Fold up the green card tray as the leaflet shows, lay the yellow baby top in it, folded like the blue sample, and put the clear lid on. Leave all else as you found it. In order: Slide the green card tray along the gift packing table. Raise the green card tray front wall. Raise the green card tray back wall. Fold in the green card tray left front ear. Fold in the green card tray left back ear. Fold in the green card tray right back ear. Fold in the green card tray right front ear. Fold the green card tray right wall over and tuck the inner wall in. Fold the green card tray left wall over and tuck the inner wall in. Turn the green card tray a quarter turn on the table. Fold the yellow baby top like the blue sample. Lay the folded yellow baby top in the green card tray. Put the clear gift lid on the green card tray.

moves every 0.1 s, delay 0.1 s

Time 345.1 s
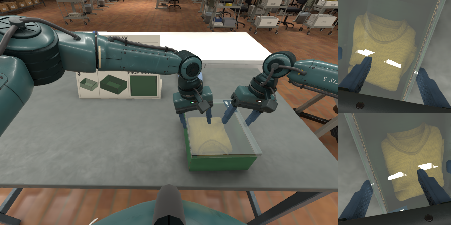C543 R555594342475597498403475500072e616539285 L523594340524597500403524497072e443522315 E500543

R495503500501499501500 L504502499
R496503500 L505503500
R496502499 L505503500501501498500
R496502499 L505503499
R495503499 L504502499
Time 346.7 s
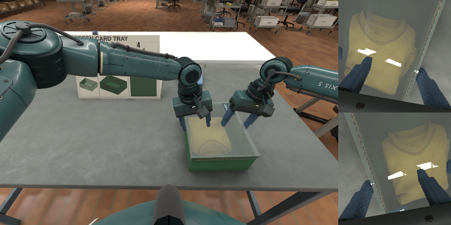C543 R555598343476597498403476499072e616540285 L523599340524597500403524498072e443524315 E500543

R496504499 L505503500
R496504499500500502500 L505503499
R496505499 L505504499
R496506499 L505506499
R496508499 L505507499
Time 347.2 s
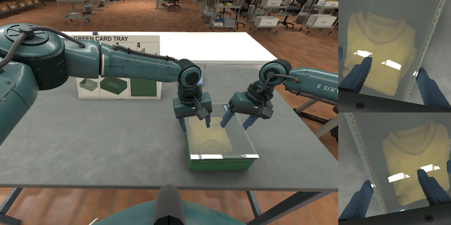C543 R555599343476597499403476499072e616541285 L523600341524597501403524498072e443525316 E500543

R496509499e500500500 L505509499
R496510499 L505510499
R496511499 L505510499
L505510499
hold
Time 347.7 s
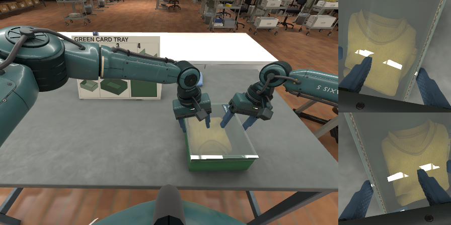C543 R555600343474597500403474499072e617541285 L523601341526597501403526498072e443526316 E500543

hold
R496507499 L505507499
R496505499 L505505499
R496502499 L505502499
R496500499 L505500498
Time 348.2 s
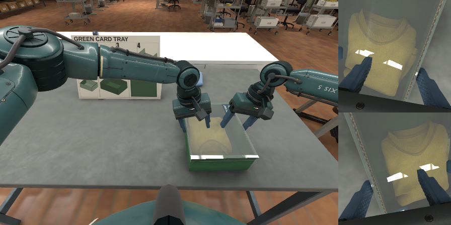C543 R555600343474597499403474499072e617541285 L523600341526597501403526498072e442525316 E500543

R496499499 L505498498
R495498499 L504497498
R495497499 L504496499
R495497499 L504496499e505495499
hold
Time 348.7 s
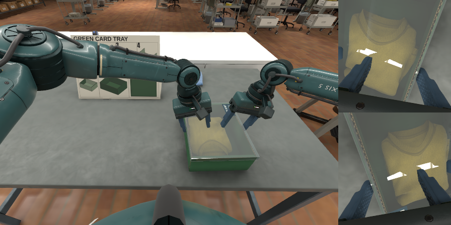C543 R555599343474597499403474499072e616540284 L523599340525597501403525497072e442524315 E500543

hold
hold
R495501500 L504500500
R495503500 L505502500
R495504499 L504503499
R496503499 L504503499
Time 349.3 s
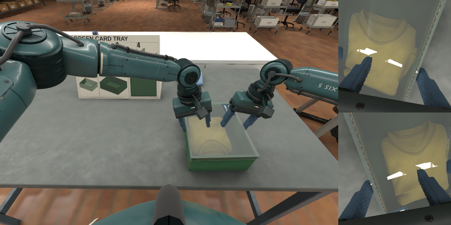C543 R555599343475597499403475499072e616540285 L523600341525597501403525498072e443524315 E500543

R496504499 L504503499
R496505499 L504504499
R496506499 L504505499
R496507499 L504506498
hold
hold
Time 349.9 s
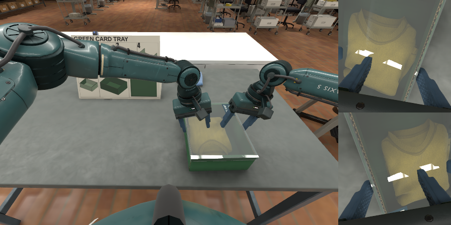C543 R555600343475597499403475499072e616541285 L523600341525597501403525498072e443525316 E500543

R496505499 L504505499
R496503499 L504503499
R496501499 L504501499
R496500499 L504500499
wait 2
R500499499500500500538 L500499498500500500538
R505498499 L495498498
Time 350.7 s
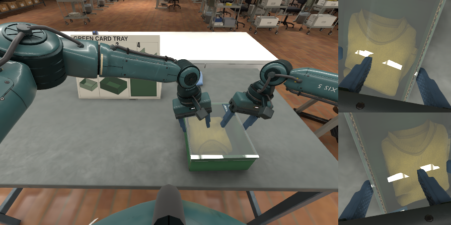C543 R555599343474597499403474499072e616540284 L523600340526597501403526498072e442524315 E500543

R512496500 L488497500
R517494500 L484495500
R519488500 L482488500
R518481499 L481481499
R514480498 L485481498e485485495
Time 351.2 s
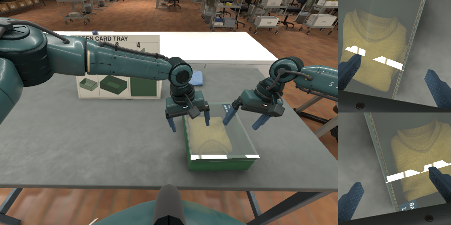C543 R562595342474597499403474499110e619539280 L516596340526597501403526498110e434521314 E500543

R510481497 L490483496
R510475494 L491478494
R511468492501500500500e506487489 L488471492
R511466489 L487469490501501501500
R512467487501500499500 L488471489
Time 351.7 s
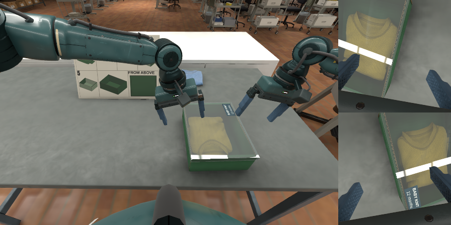C543 R569581339474597500403474499110e623533274 L510583337526597501403526498110e427512311 E500543

R514472484 L487474487
R514475480500500499500 L486476485500500501500
R514478474 L485480481e484483488
R515481469500500498500 L484483477500500501500
R515482467 L482485474
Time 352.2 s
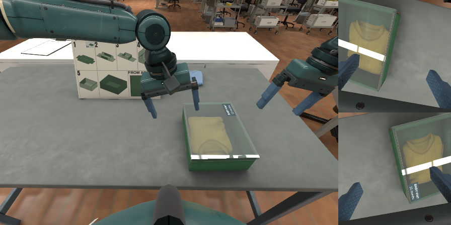C543 R576566328476597501403476499110e628532263 L502570329524597502403524499110e417504305 E500543

R513483469499500498500 L482485473499500502500
R511486476 L482485474
R509490483 L483486475
R505495491 L485489479500500501500
L489492485
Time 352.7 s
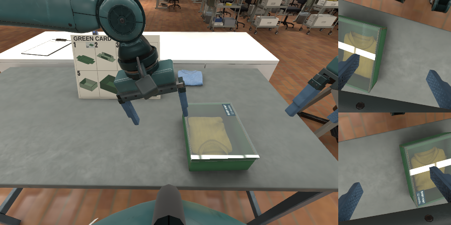C543 R582559315478598501402478499110e630532254 L492562315522597502403522499110e407499297 E500543

L494496493e495494493
Le500496497
hold
hold
hold
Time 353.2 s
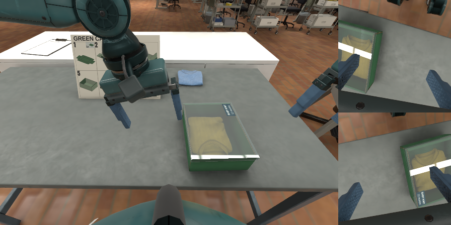C543 R582559315478598501402478499110e630532254 L490560312522598502402522499110e405498296 E500543

hold
hold
hold
hold
hold
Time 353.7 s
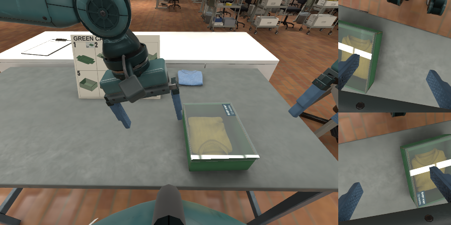C543 R582559315478598500402478499110e630532254 L490560312522598502402522499110e405498296 E500543

hold
hold
hold
hold
hold
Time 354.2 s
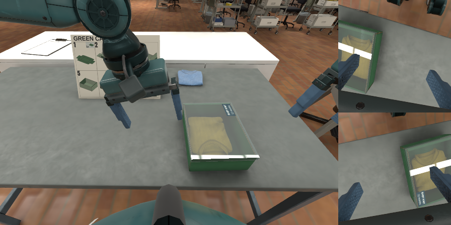C543 R582559315478598500402478499110e630532254 L490560312522598502402522499110e405498296 E500543

done
